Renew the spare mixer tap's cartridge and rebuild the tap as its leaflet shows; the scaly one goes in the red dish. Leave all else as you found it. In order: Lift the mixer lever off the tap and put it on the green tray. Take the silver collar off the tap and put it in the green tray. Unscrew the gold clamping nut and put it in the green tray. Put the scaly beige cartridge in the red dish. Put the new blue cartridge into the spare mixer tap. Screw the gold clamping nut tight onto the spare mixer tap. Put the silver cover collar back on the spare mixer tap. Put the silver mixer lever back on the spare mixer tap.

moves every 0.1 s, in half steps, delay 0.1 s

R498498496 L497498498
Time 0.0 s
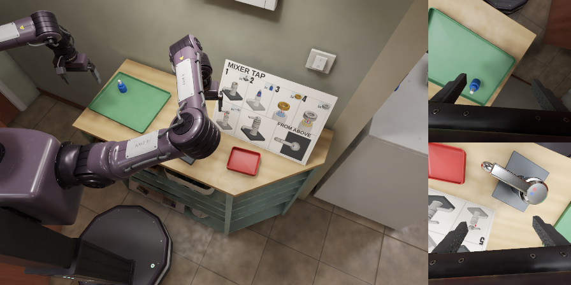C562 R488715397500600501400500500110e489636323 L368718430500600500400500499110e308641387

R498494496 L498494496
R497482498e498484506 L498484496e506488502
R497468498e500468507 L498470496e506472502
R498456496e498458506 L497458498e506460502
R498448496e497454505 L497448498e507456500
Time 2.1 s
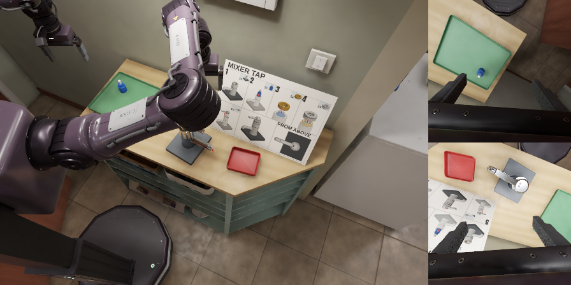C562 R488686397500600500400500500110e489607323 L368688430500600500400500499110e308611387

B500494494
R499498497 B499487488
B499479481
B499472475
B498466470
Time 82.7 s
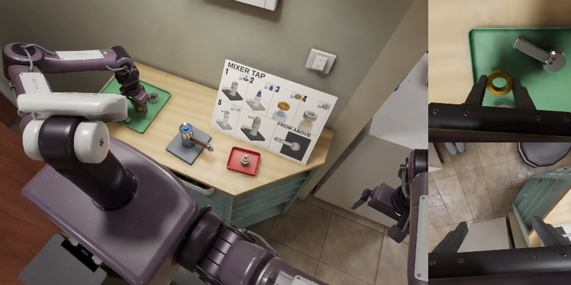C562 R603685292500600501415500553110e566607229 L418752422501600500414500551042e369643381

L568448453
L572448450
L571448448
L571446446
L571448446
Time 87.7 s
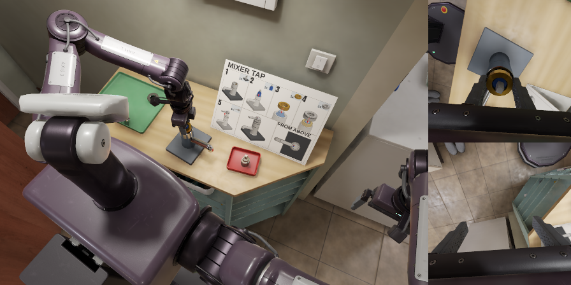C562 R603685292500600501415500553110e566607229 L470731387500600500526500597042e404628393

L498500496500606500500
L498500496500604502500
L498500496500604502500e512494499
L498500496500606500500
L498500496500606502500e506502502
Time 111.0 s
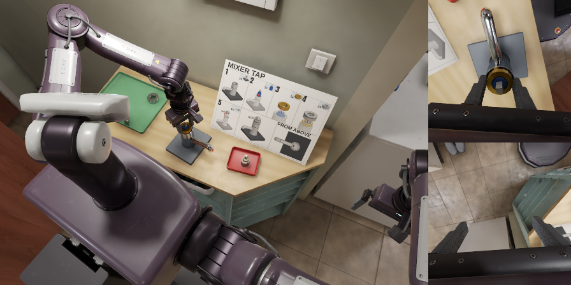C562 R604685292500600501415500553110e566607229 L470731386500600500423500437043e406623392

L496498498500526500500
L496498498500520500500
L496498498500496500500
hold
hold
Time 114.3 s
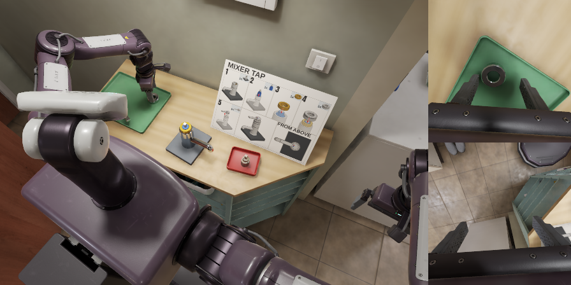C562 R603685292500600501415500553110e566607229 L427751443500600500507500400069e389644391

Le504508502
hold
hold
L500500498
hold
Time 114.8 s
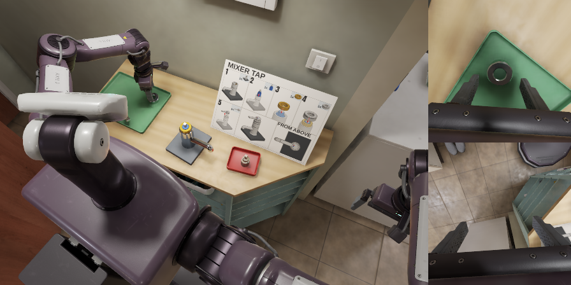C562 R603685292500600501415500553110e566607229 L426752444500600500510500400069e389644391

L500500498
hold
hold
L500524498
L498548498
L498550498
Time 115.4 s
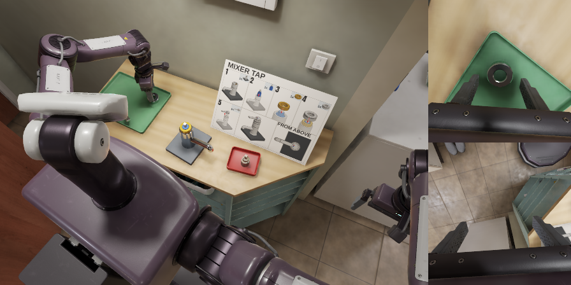C562 R603685292500600501415500553110e566607229 L426754444500600500510500400069e390646391

L498540498
L498522498
hold
hold
L500498496500500500470
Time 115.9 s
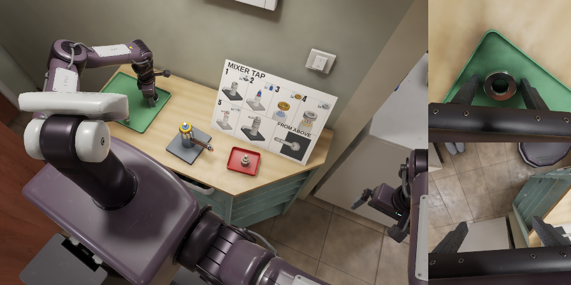C562 R603685292500600501415500553110e566607229 L426763444500600500509500400069e393651392

L500498498
hold
hold
hold
hold
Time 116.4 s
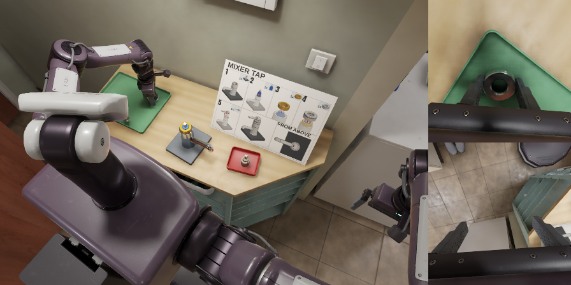C562 R603685292500600501415500553110e566607229 L426763444500600500509500400051e393651392

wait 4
L498498498
hold
hold
L498474496
L500450496
L505440488
L515442475500496500500
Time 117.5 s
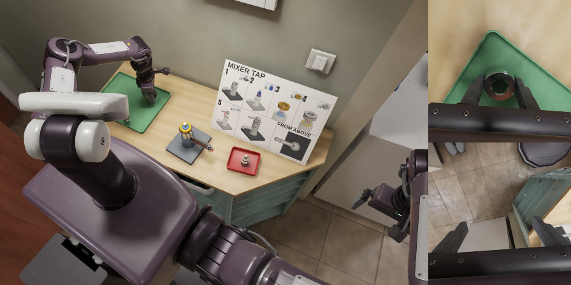C562 R603685292500600501415500553110e566607229 L426758444500600500509500400051e390648391

L528448461500480500500
L539452446500464500500
L549454435500458500500
L552454429498460500500
L554452427498462500500
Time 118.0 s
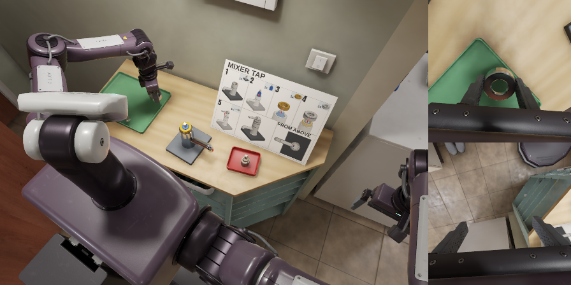C562 R603685292500600501415500553110e566607229 L436744432500600501532501405051e384642389

L554452425500462500500
Re502498508 L552454425500460500500e514482505
L552454427498460500500e526468509
L552454429498460498500e534458508
L552454427500460500500e538454508
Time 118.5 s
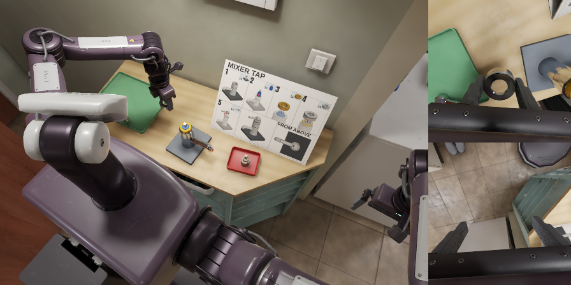C562 R603685292500600500415500553110e566607229 L451731412500600501565501424051e385637389

L552456425500460500500e544458508
L552464425498460500500e552460507
L550484429498462500500e556472507
L545502438500466500500
L528520461500480500500
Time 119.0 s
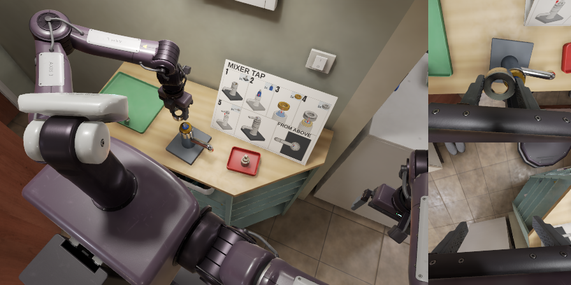C562 R603685292500600501415500553110e566607229 L467721392499600500588501453051e397626391

L511530481
L500522494
L496506498500500498500
hold
hold
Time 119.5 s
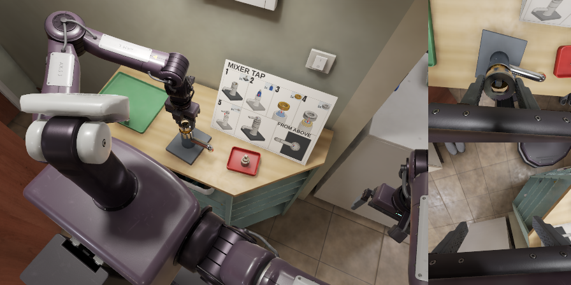C562 R603685292500600501415500553110e566607229 L471726387500600500592500461051e403629393

hold
L498500500
L496504500
L496508500
L496508500
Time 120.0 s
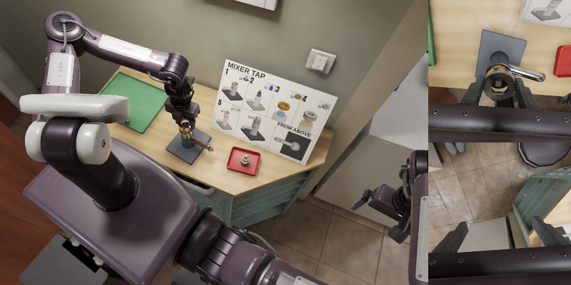C562 R604685292500600501415500553110e566607229 L471727387500600500592500461051e403629393

L498510500
L498510498
L496510498
L496512498
L498512500
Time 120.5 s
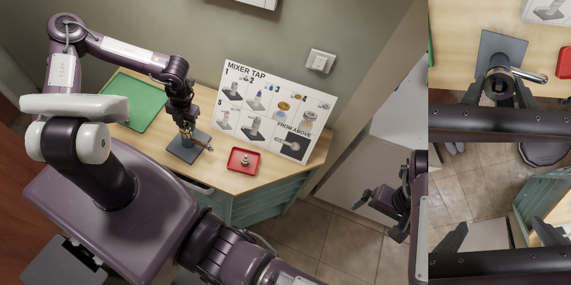C562 R604685292500600501415500553110e566607229 L471729387500600500592500461051e403630393

L498510500
L498510498
L498510500
L498514500
L498498500
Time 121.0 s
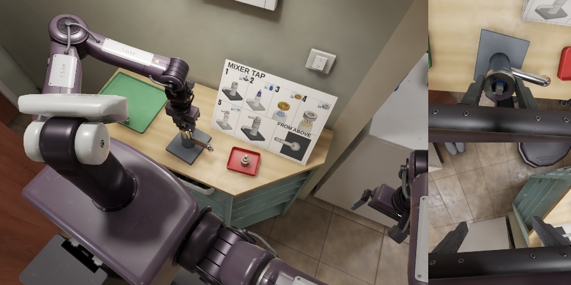C562 R603685292500600501415500553110e566607229 L471732387500600500592500461051e404632393

hold
hold
hold
hold
hold
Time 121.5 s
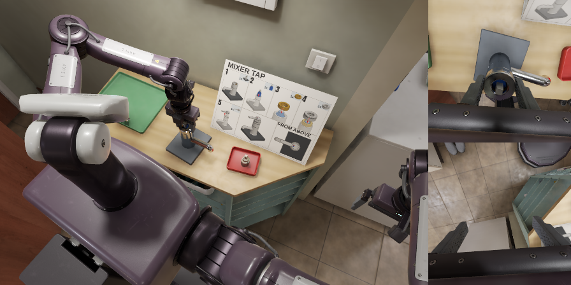C562 R604685292500600501415500553110e566607229 L471732387500600500592500461051e404632393

hold
hold
hold
L500498500
L500498500500500500519
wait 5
L496496498
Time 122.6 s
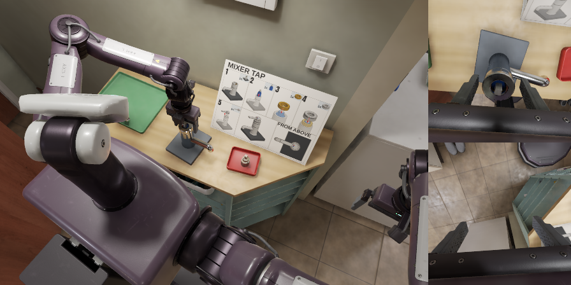C562 R604685292500600501415500553110e566607229 L471732387500600500592500461070e404632393

L496476498
L496454498
L494440500e490466493
L486440505500498500500e485456489
L461464518500486500500e463468486
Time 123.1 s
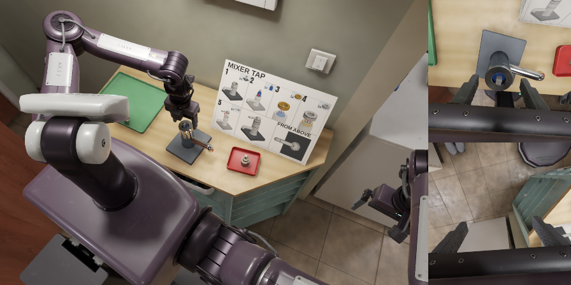C562 R603685292500600501415500553110e566607229 L471723387500600500592500461070e402627392

L436492533500476500503
L420516542500472500500
L414532544500472500500
L412540543500468500495
L414540542500462500494
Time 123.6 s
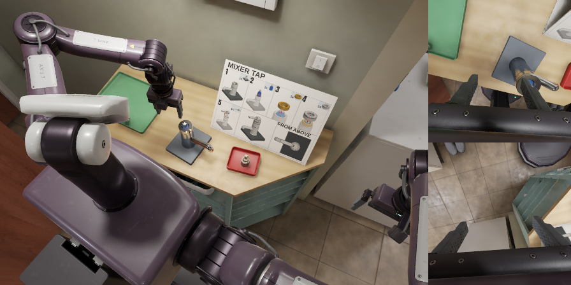C562 R603685292500600501415500553110e566607229 L452723397500600500599500484073e381629386

L414540542500462500500
L412540542500466500500e447522473
L414540542502468500500e453524472
L416538542502466502500e461532476
L416540542500466502500
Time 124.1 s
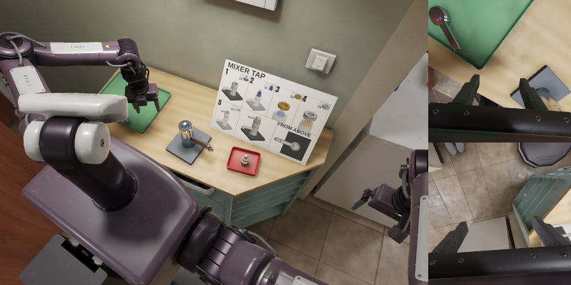C562 R603685292500600501415500553110e566607229 L430734408500600500599500515067e368635380

L416542544500468500497
L416540542502468500500
L416538540502466500500
L418538540500468500500
L424536538500470500500
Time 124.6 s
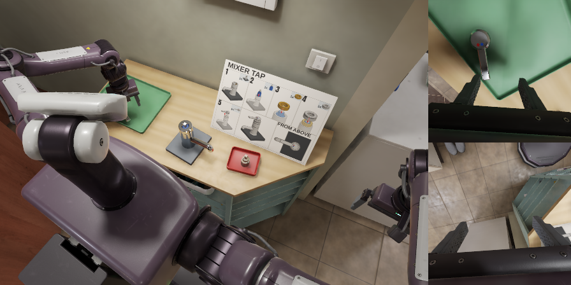C562 R603685292500600501415500553110e566607229 L407745420500600500589500546064e360642373

L441528531502476500500e502516500
L459518520502484500503
L478506507
L494498500502498502500
L500498498
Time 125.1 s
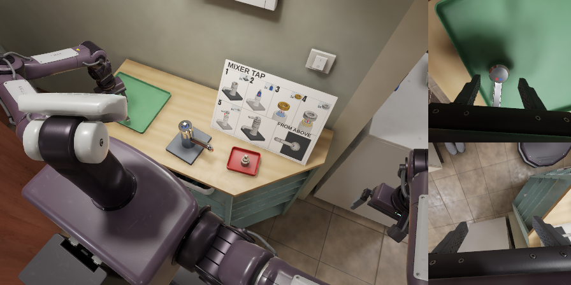C562 R603685292500600501415500553110e566607229 L392752428500600500578500562064e359644372

L502498498500500500503
L500500498500500500496
L498500498500500500500
hold
L500498498
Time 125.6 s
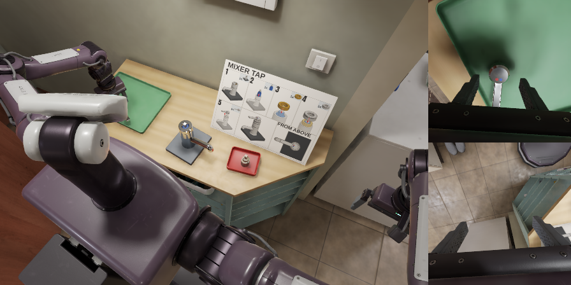C562 R603685292500600501415500553110e566607229 L393752428500600500578500562063e359644373

hold
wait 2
L498522496
L498544496
L500548498
L500540498
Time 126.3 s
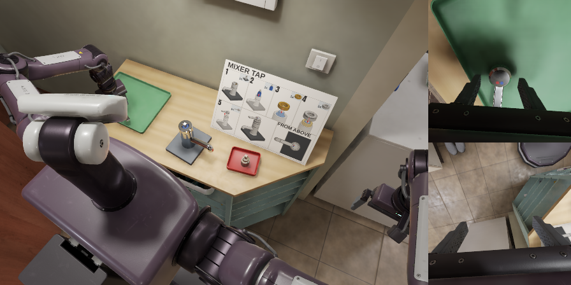C562 R603685292500600501415500553110e566607229 L392757427500600500578500562063e361645374

L500522498
hold
hold
L500498496500500500466
hold
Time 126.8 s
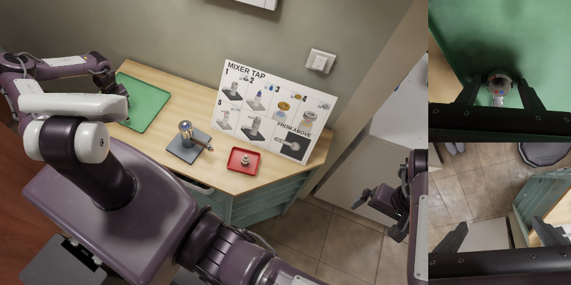C562 R603685292500600501415500553110e566607229 L392763427500600500578500562063e363647376

hold
hold
hold
hold
hold
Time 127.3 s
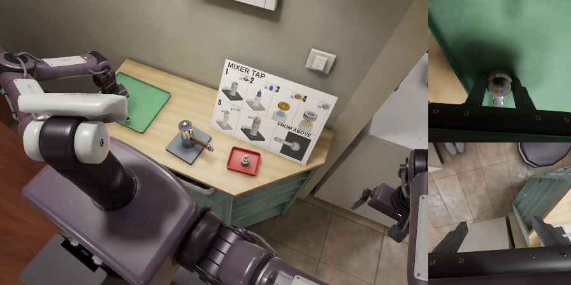C562 R603685292500600501415500553110e566607229 L393763427500600500578501562041e363647376

hold
L500476498
L502452498
L512442493
L523444485
L547448474500494500500
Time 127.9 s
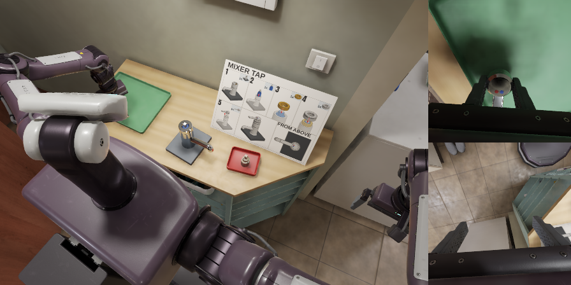C562 R603685292500600501415500553110e566607229 L394755427500600500578500562041e360645373

L566454465500490500500
L574458458500488500500
L578460456500488500500
L580460454498490500500
L580458454498490500500e529486525
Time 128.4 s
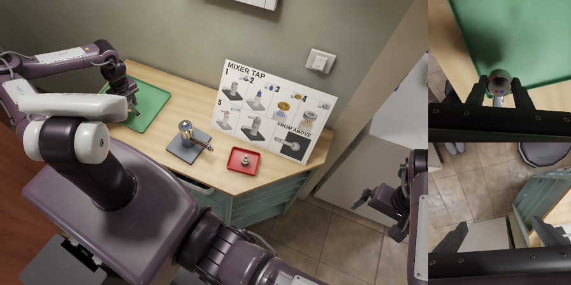C562 R603685292500600501415500553110e566607229 L411743418499600501572500569041e360643373

L582458454500490500500e535482528
L582460454500490500500e540484532
L582460454498488498500e544486532
L582460454498488498500e550482534
L582460454500490500500e566468537
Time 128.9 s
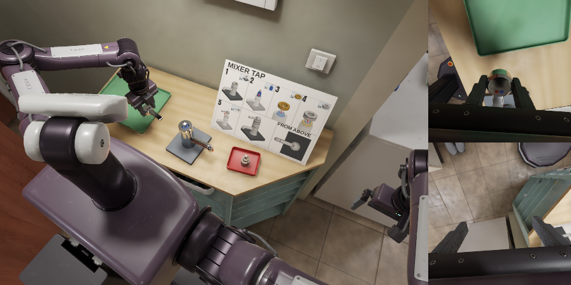C562 R603685292500600501415500553110e566607229 L435731406500600500565500576041e369639381

L582460454500490500500e574454534
L582462456500488500500e578446528
L580464454500488500500e581454524
L580470454498490500500e583466520
L576482458498490498500e585464512
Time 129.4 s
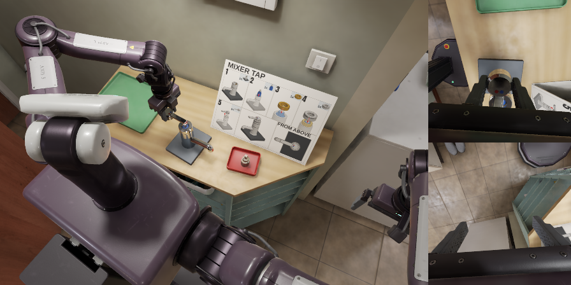C562 R603685292500600501415500553110e566607229 L458721394499600500556500583041e389628389

L553502469e564478507
L527512483500496498500
L508512492
hold
hold
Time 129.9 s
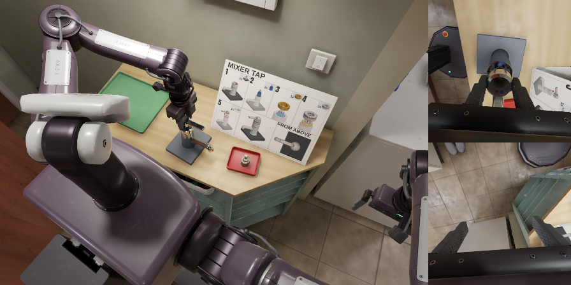C562 R604686292500600501415500553110e566607229 L471721387500600499551501586041e402624392

hold
hold
L498500500
L498504500500498500500
L496508498
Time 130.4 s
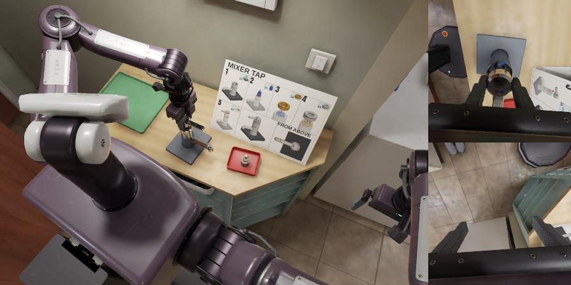C562 R604685292500600501415500553110e566607229 L471722387500600500551500586041e403624392

L496508498
L496510498
L498510498
L498510498
L500512498
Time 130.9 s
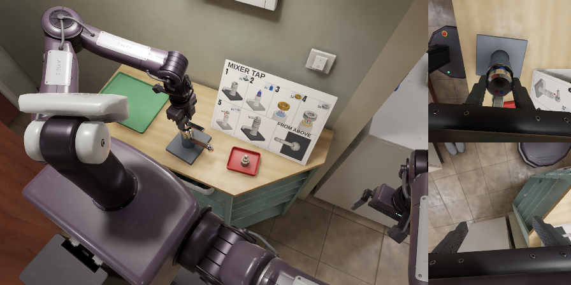C562 R603685292500600501415500553110e566607229 L471724387499600500551501586041e403626392

L500512498
L500510498
L500510498
L500514498
L498498498
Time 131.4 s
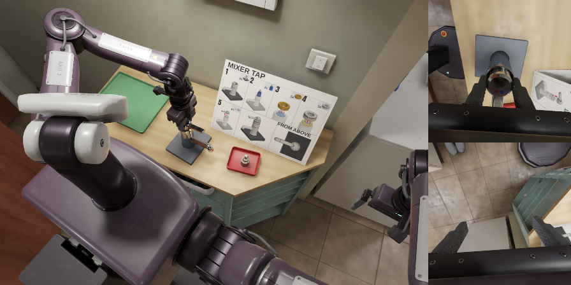C562 R603685292500600501415500553110e566607229 L471726387500600500551501586041e404627392

hold
hold
hold
hold
hold
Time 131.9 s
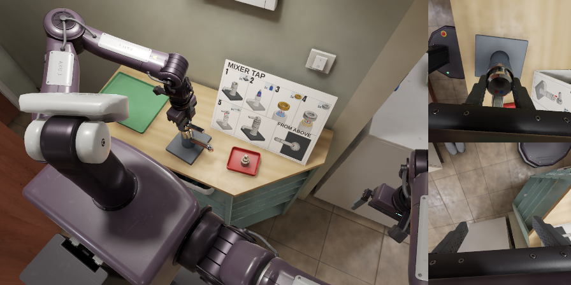C562 R603685292500600501415500553110e566607229 L471726387500600500551500586041e403627392

hold
L498496498
hold
hold
hold
L498498498500500500521
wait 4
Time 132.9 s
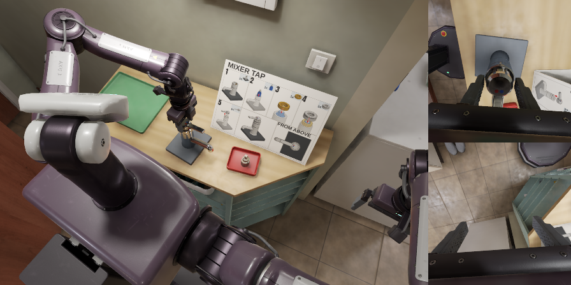C562 R603685292500600501415500553110e566607229 L471726387500600500551500586058e404627392

hold
L496496500
L496478500
L496458498
L494444496
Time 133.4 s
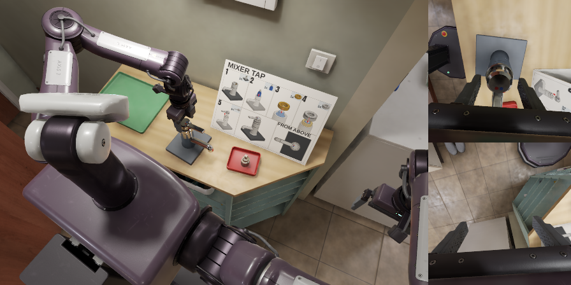C562 R604685292500600501415500553110e566607229 L471723387499600500551501586062e403626392

L488436497500500500507e483462487
L466442496e467458482
L443454491500500500516e447464477
L423468488e427482474
L411478486500500500524e414504470
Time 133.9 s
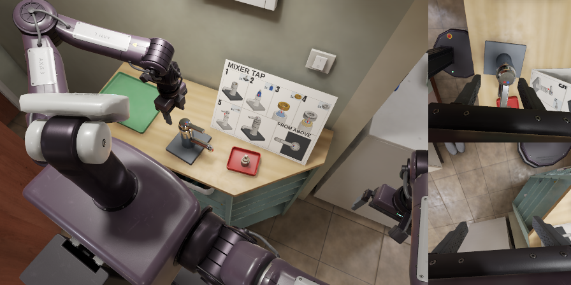C562 R604686292500600501415500553110e566607229 L462708385500600500551500586069e393616388

L409484487e412520468
L415486488500500500504e418528466
L435488491
L456490494
L478494497
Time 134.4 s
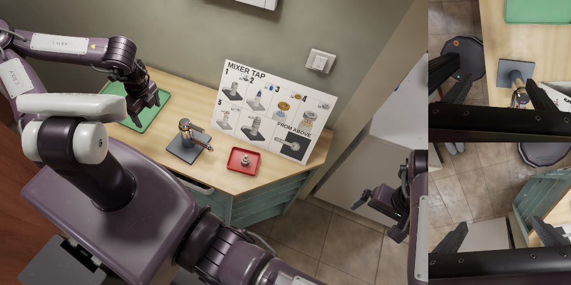C562 R603685292500600501415500553110e566607229 L441704382501600500551499586090e370622378

hold
hold
hold
hold
hold
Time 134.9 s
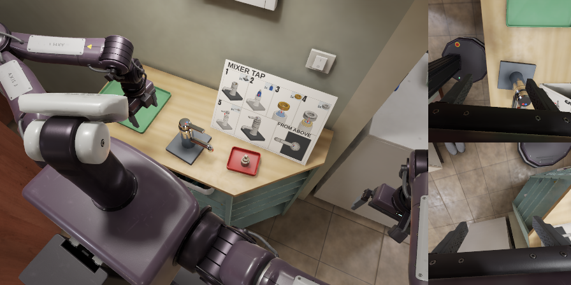C562 R604685292500600501415500553110e566607229 L440704382500600500551500586090e367623377

L496500498
L494500500
hold
hold
hold
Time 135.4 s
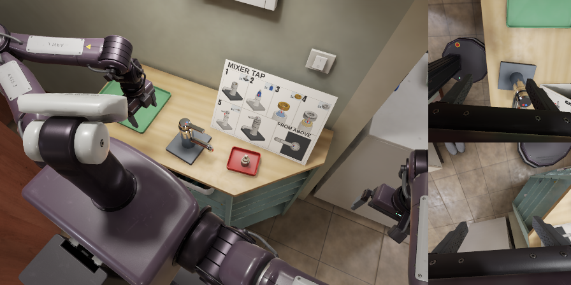C562 R603685292500600501415500553110e566607229 L439704382500600500551500586090e367624376

hold
hold
hold
hold
hold
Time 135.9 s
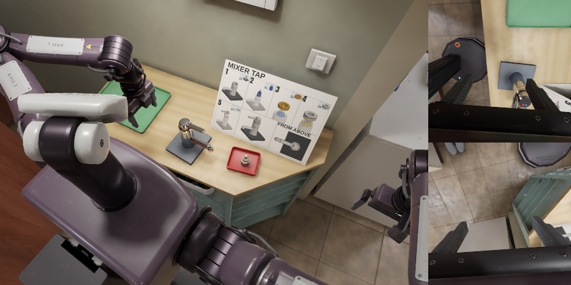C562 R603685292500600501415500553110e566607229 L439704382500600500551500586090e367624376

hold
hold
hold
hold
hold
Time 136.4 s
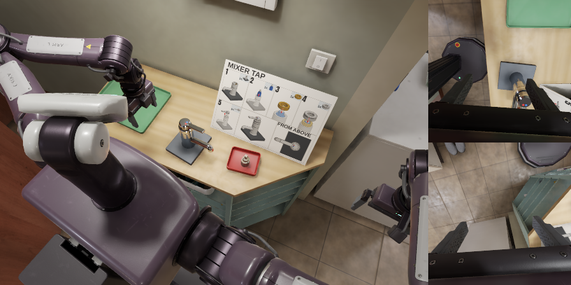C562 R603685292500600501415500553110e566607229 L439704382500600500551500586090e367624376

done
